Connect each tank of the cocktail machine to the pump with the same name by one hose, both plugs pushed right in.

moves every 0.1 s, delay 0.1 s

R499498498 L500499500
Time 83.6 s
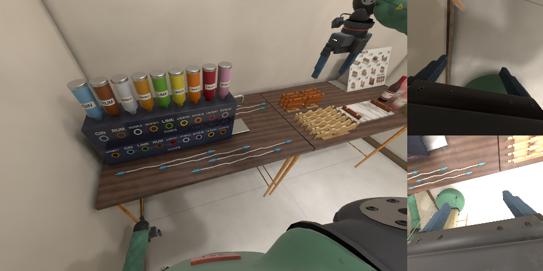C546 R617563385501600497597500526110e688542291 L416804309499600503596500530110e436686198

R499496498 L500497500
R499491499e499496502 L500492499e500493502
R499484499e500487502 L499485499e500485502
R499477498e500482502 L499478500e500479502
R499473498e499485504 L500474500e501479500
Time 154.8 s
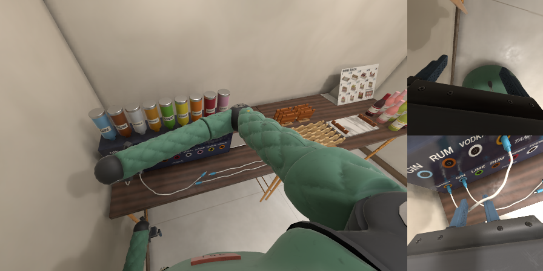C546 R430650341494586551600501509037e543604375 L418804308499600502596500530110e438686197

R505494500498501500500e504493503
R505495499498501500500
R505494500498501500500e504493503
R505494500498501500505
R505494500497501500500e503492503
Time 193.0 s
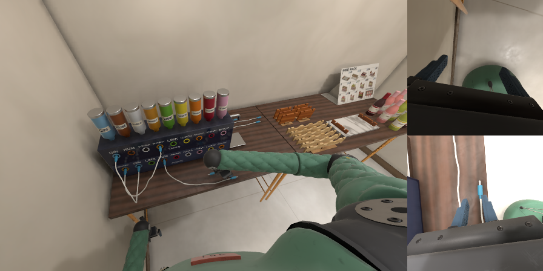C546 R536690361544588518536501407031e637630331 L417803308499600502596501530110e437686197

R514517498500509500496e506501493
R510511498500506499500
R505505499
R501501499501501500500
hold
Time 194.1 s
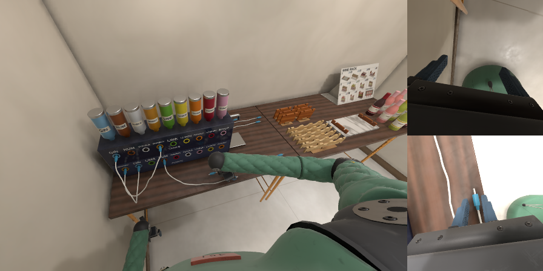C546 R542698361546588513524501403027e640631326 L417803308499600502596501530110e437686197

R500504498
R500504499
R500503500
R500503499
R500504499
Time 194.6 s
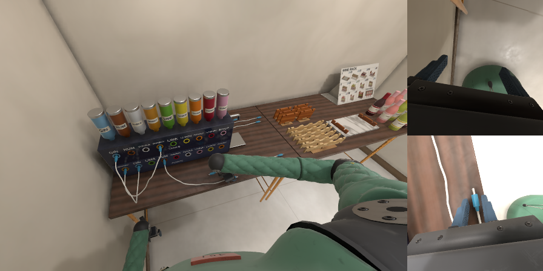C546 R542701361546588513524501403027e640632326 L417803308499600502596501530110e437686197

R500503499
hold
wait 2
R499499499500500500473
hold
hold
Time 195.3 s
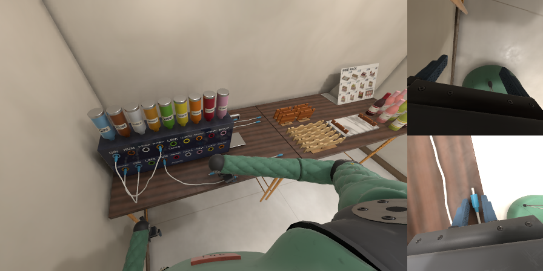C546 R542702361546588512524501403027e640633325 L417803308499600502596501530110e437686197

hold
hold
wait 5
R497487501500496500500
R493475502500492500500
R489466502500488500500e499487514
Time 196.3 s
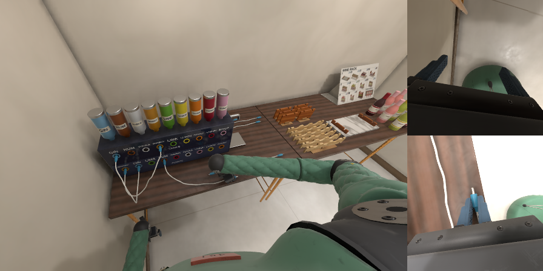C546 R542701361546588513527501404012e640632326 L417803308499600502596501530110e437686197

R486463502500485500500
R482465504500483500500
R478469503500483500500
R475473502500483500500
R473474502500483500500e486492519
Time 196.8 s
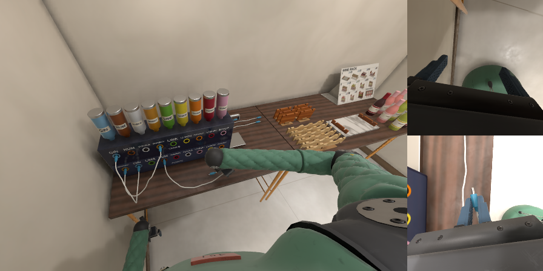C546 R534683362540588525552501414012e638626333 L417803308499600502596501530110e437686197

R471475502500483499500
R468476502500483500500
R464478500500483500500
R464479500500483500500e476496521
R462479499500482500500
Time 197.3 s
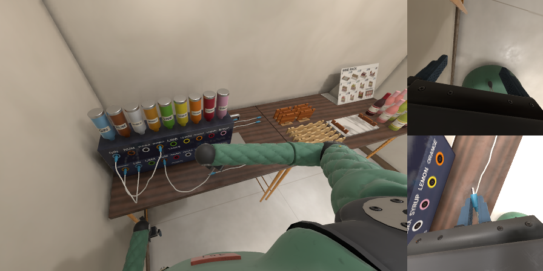C546 R519671362531588537576501435012e629624343 L417803308499600502596501530110e437686197

R463479499500483500500
R463480497500483500500
R462480496500483501500e475493519
R462480495500484501500
R461479494500486500500
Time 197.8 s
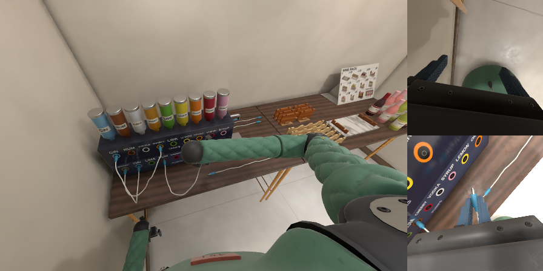C546 R500661361517588544593501462012e616622353 L417803308499600502596501530110e438686197

R460478493500488500500
R459478493500488500500e464495518
R457479492500487500500
R456481491500487500500
R456485491500488500500e462495514
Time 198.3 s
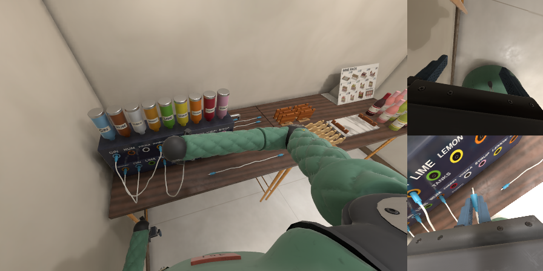C546 R480650358506588547599501486012e598620362 L417803308499600502596501530110e438686197

R456488492501488501500
R456492492500489501500
R456496491500489500500e462498508
R456499491500490500500
R455500491500491500500
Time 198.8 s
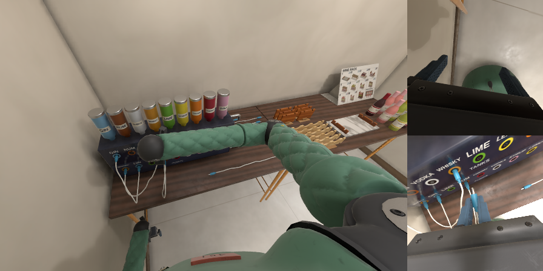C546 R457645354496588548600500507012e577618368 L418803308499600502596500530110e438686197

R456501493500492501500e464498503
R456502495500491501500
R459504497500492501500
R462506499501494501500
R464511505501496501500e472500499
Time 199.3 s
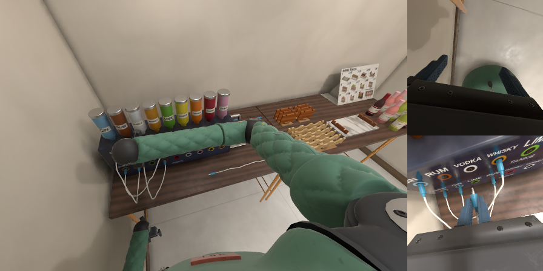C546 R434647352489588546597501523012e557618369 L418804308499600502596500530110e438686197

R466516510
R474516511501500501500
R483512509501500501500
R493506505
hold
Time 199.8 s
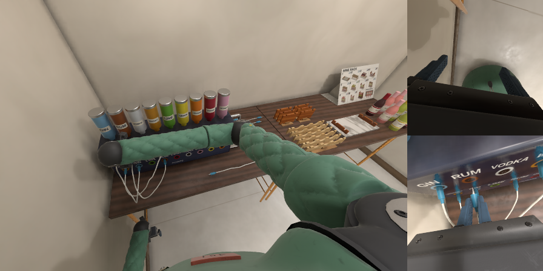C546 R419655356487587547597501526012e546619368 L418803308499600502596500530110e439686196

hold
hold
hold
R501499500
R502499500
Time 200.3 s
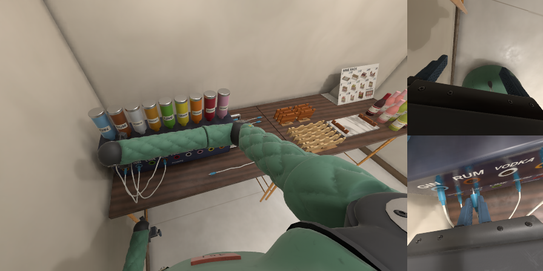C546 R418655357486587547596501526012e545619368 L418803308499600502596500530110e439686197

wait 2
R502498499
hold
R501498500
R501497502501500500500
R501497503
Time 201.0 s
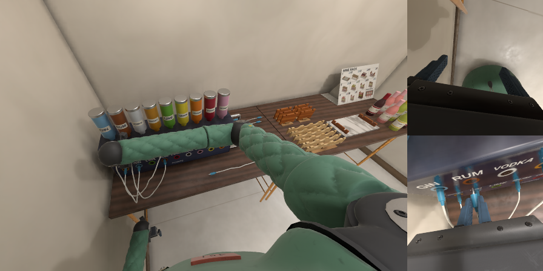C546 R418655357486587547597501526012e546619368 L418803308499600502596500530110e439686197

R501498502
R501499502
R500498503
R500498503
R500498502
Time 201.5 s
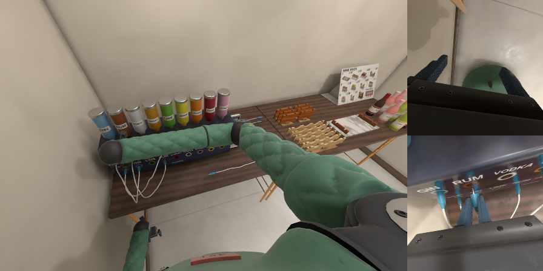C546 R418655359486587548597501526012e546619368 L418803308499600502596500530110e439686197

R500499502
R500499503
R500498503e500495502
R500498504
R500498504
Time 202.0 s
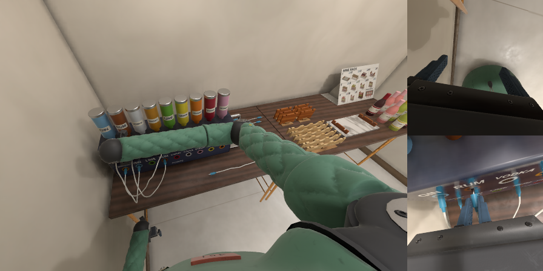C546 R417655360486587548596501526012e545618369 L418803308499600502596500530110e439686197

R500498503
R500498504
R500498504
R500498504
R500498504
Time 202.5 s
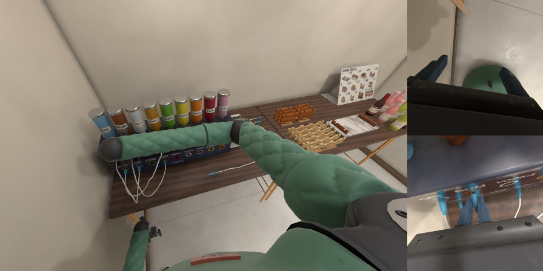C546 R417656362487587547596501526012e545617369 L418804308499600502596500530110e439686197

R500498505
R500498506
R500498506
R500498505
R500498505501500500500
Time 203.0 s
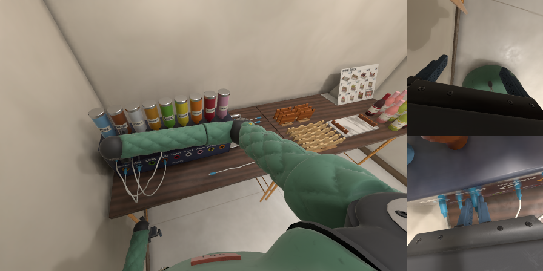C546 R416656363487587547596501526012e545617369 L418804308499600502596500530110e438686197

hold
R500499506
R499499507
R501499500500500500500
R501499500501500501500
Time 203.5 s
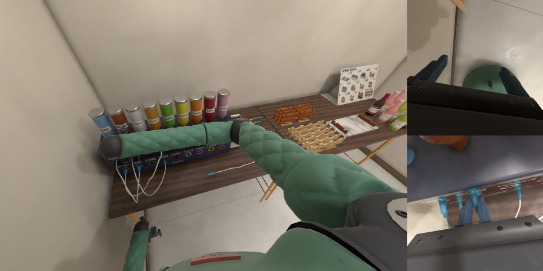C546 R416656364487588546596500527012e545617370 L418803309499600503596500530110e438686198

hold
hold
hold
hold
R502499500501500500500
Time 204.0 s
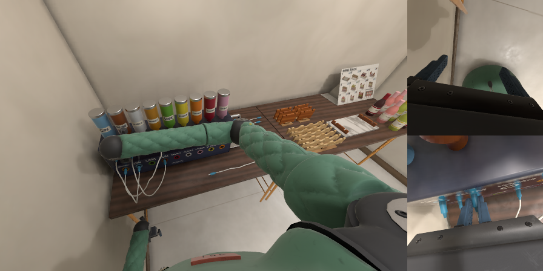C546 R416655363487587547596501527012e545617369 L418804308499600502596500530110e438686197

hold
R502498499
R502498498
hold
hold
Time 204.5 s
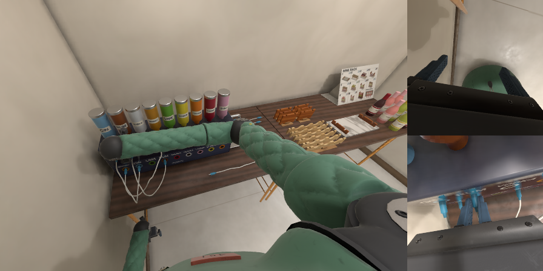C546 R416655363487587547596500527012e546617369 L418804308499600502596500530110e439686197

hold
hold
R502498499501500500516
R501498500
hold
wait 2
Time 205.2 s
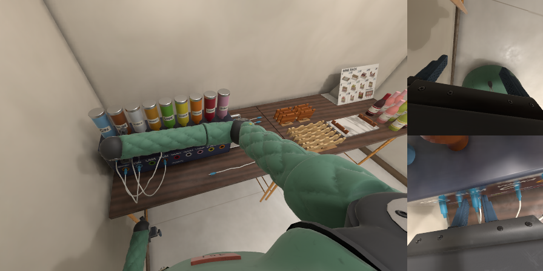C546 R416655363487587548596500527028e545617369 L418803308499600502596500530110e439686197

hold
hold
R503486493
R505474487
R506470483500499500500e498491505
R508475482500497500500
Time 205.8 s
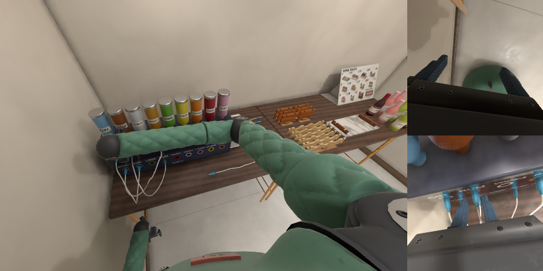C546 R417649360486587548596500527028e545616369 L418804308499600502596500530110e439686197

R516482486500494501500
R528489491501491501500
R541493497501489500500e547491507
R549493499501488500500
R552494501501489501500e564488504
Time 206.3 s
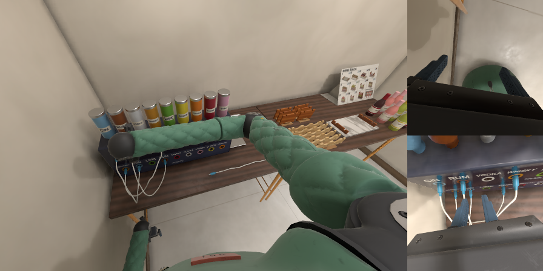C546 R432642355479586546591500541028e557612372 L418804308499600502596500530110e439686197

R553497502501489501500
R549498504501487501500
R545500504501486501500e566485493
R542502504501485501500
R542505505501484501500
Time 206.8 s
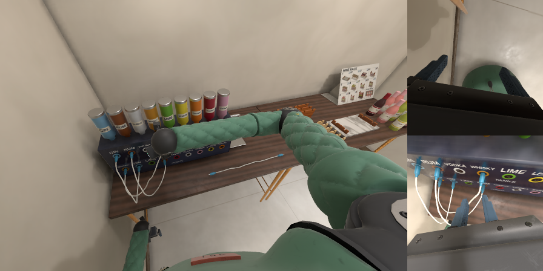C546 R458641357466584542579501561028e591606372 L418803308499600502596500530110e438686197

R541507505501484501500
R541509506501484502500e565480478
R540510506501484502500
R540511505501483501500
R538513505501483501500
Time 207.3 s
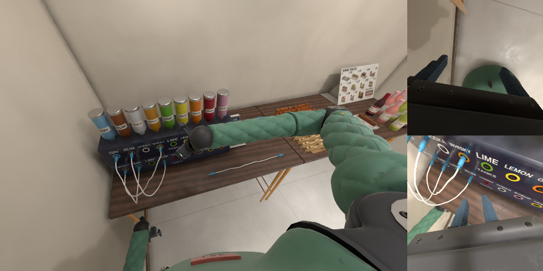C546 R481647361453582531557501582028e626596361 L417804308499600502596501530110e437686197

R536514505501484502500
R534515505501484502500
R533515505501484502500e533476480
R531518505500484501500
R530521504500483501500
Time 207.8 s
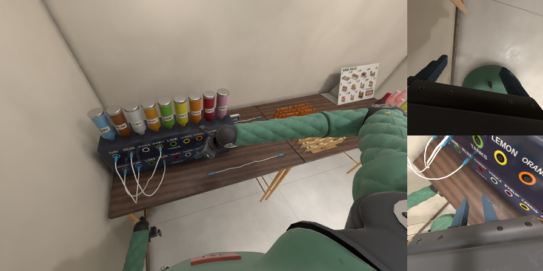C546 R500655366443580517530501595028e649585347 L417803308499600502596501530110e437686197

R528522503500483501500
R528526502500483501500
R526527503500484501500
R526530502500483501500
R521531501500483501500
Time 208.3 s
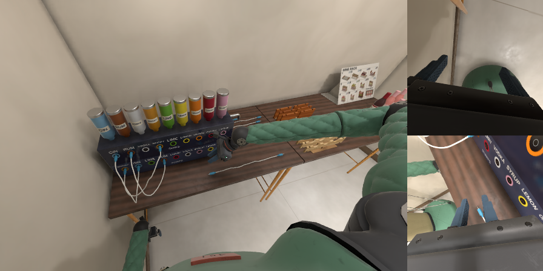C546 R516669369439579498499501600028e658577340 L417803308499600502596501530110e437686197

R516532499501484501500
R512535498501487500500e492512504
R509536498500491500500
R505530498500494500500
R502522498
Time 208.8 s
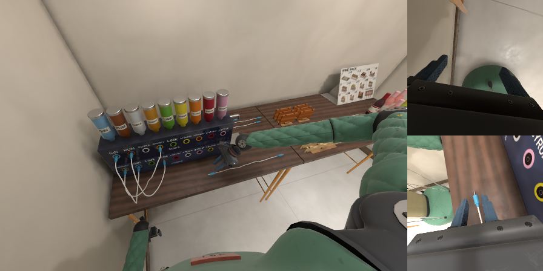C546 R523689370439578484476501597028e656583340 L417804308499600502596501530110e437686197

R500511499
R499502499500499499500
hold
hold
hold
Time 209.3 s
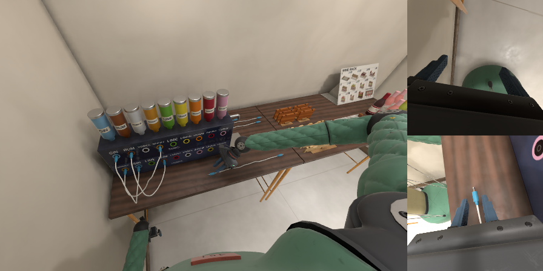C546 R524693370440578483474501597028e655586341 L417804308499600502596501530110e437686197

hold
hold
R498498498
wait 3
R498500498
R497501497501500499500
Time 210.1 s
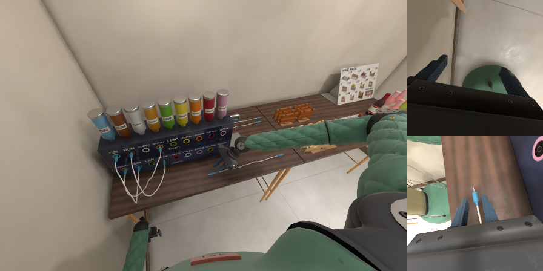C546 R523693370440578483474501597028e654586341 L417804308499600502596501530110e437686197

R496502497501500498500
R496501497501500497503e493498509
R496502497501500497500
R495502498501500497500
R495502497501500497496
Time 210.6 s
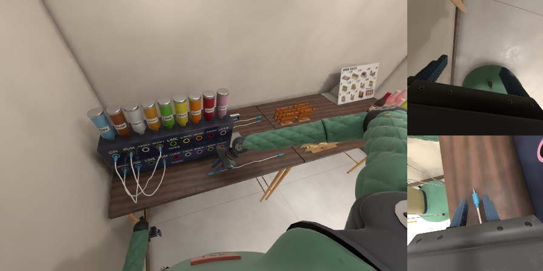C546 R522694369443581484474501597031e652585344 L417803308499600502596501530110e437686197

R495502497501500497500
R496503497501499496500
R497503497501499496500
R497503498501500497500
R498504498501500497500
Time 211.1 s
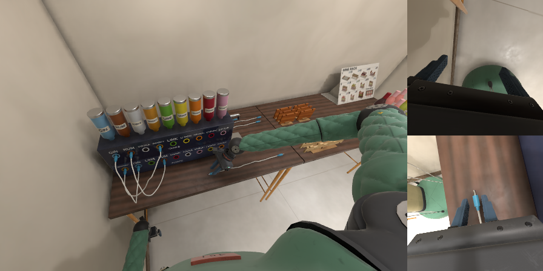C546 R520696368448584485473501596027e649585347 L417803308499600502596501530110e437686197

R498505498502500496500
R499505498502500496503
R499505498501500496500
R500504499
R500504499500500499496
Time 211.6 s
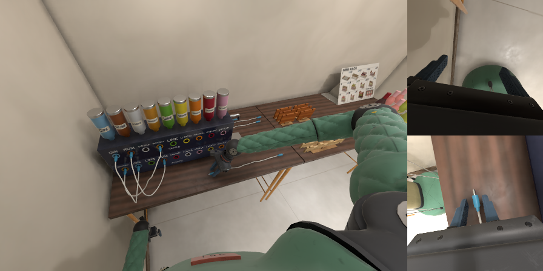C546 R519699368454588486473501596030e646586349 L417803308499600502596501530110e437686197

R500505499
R499505499
R499504499
R499503499
hold
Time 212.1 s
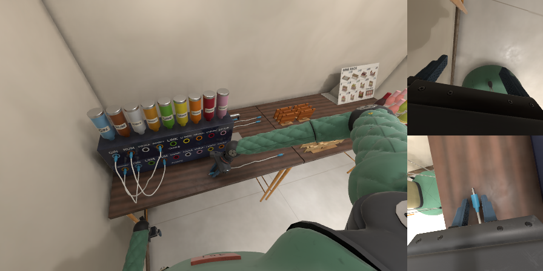C546 R519702368454588486473501596026e645588350 L417803308499600502596501530110e437686197

R499499499
hold
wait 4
R499499499500500500474
R499498498
R499498498
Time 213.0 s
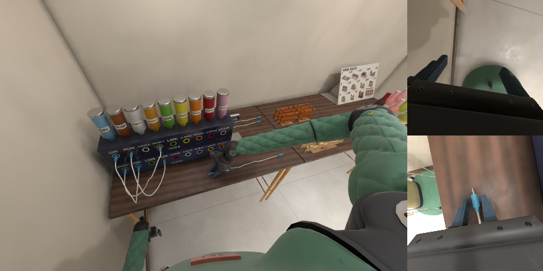C546 R520702368454588486473501596021e645588350 L417803308499600502596501530110e437686197

hold
hold
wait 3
R496489500500502500500
R491478500500506500500
R486469499501509500500
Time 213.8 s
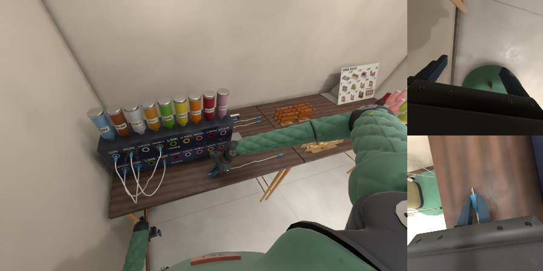C546 R519700368454588487474501597012e645587349 L417803308499600502596501530110e437686197

R482465498501510500500
R478463500500511500500
R476464501500512500500e493495508
R474466500500513500500
R471465499500513500500
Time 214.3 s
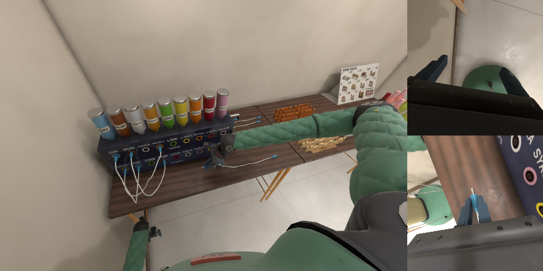C546 R509683368452588496493501600012e645584351 L417803308499600502596501530110e437686197

R469466497500513500500
R468467497500513500500
R469470497500513500500
R468472497500513500500
R468474497500513500500e473506516
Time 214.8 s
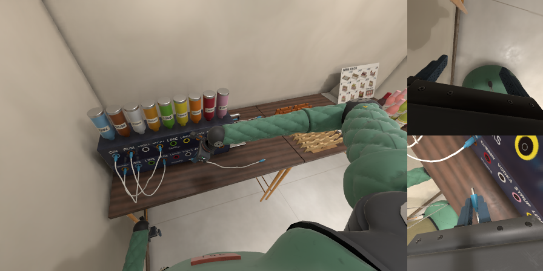C546 R495667367453588507516501599012e637585357 L417803308499600502596501530110e437686197

R467475496501513500500
R468478497501514500500
R469481497500516500500e465511516
R469480496500516500500
R467479495501516500500
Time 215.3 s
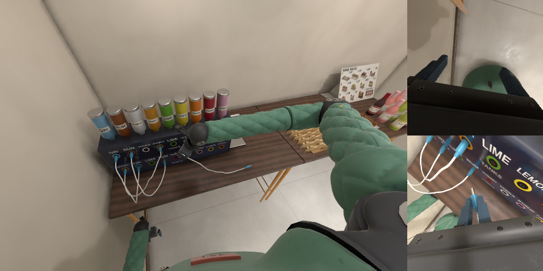C546 R476654365457588519543501590012e622591365 L417803308499600502596501530110e437686197

R467482494501516500500e456511516
R467485494500517500500
R468489494500517500500
R470494495501516500500
R470496496501516500500e453512508
